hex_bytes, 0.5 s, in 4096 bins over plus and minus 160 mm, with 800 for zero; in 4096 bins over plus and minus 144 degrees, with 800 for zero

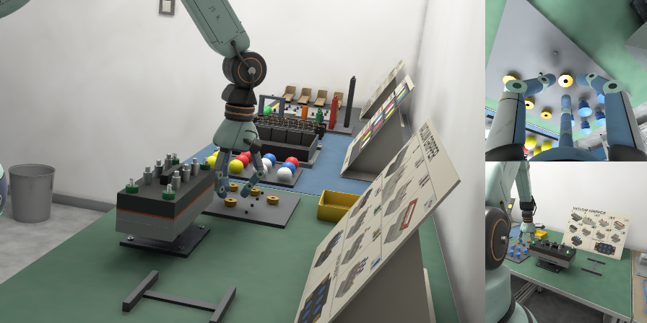R 13 356 1179, 0 100 0, -100 0 10, 38, tips 0 -27 146, 23 14 146, -24 13 146. Base. Camera 401, 3 24 97, 99 -10 0

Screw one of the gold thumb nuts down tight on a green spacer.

7F37F388E800800800C8E8008348007D97E58018357E6801800800800
